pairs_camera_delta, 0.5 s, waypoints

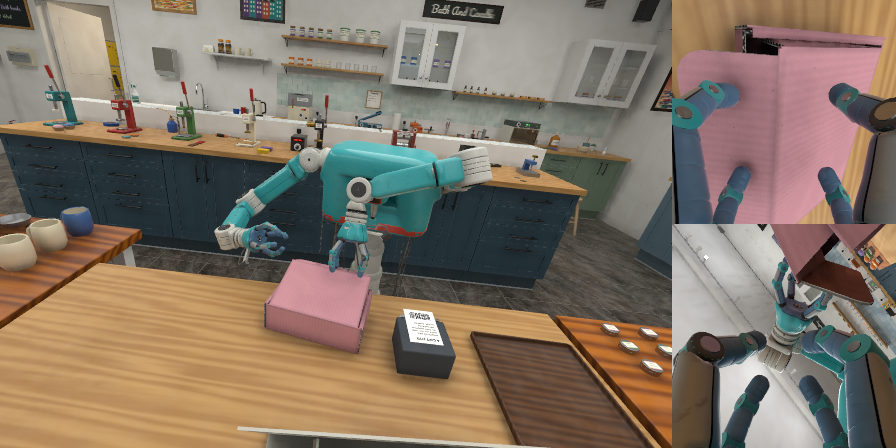R -170 49 898, 88 3 -47, 44 -37 82, 40, tips 0 -27 123, 26 0 123, 0 27 123, -26 0 123. L 33 121 824, -16 99 3, 59 12 -80, 87, tips 0 51 123, 51 0 123, 0 -50 123, -50 0 123. Base. Camera 1387, 9 -91 -41

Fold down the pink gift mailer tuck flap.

R: position x=-7 y=+2 z=-5 rotation rx=+4.7 ry=-0.3 rz=+5.3 grip=+7 thumb thumb_x=+0 thumb_y=-4 thumb_z=+0 index index_x=+4 index_y=+0 index_z=+0 middle middle_x=+0 middle_y=+4 middle_z=+0 ring ring_x=-5 ring_y=+0 ring_z=+0 | L: position x=+0 y=-4 z=+1 rotation rx=-0.5 ry=-0.2 rz=+0.1 grip=+7 thumb thumb_x=+0 thumb_y=+4 thumb_z=+0 index index_x=+4 index_y=+0 index_z=+0 middle middle_x=+0 middle_y=-5 middle_z=+0 ring ring_x=-4 ring_y=+0 ring_z=+0
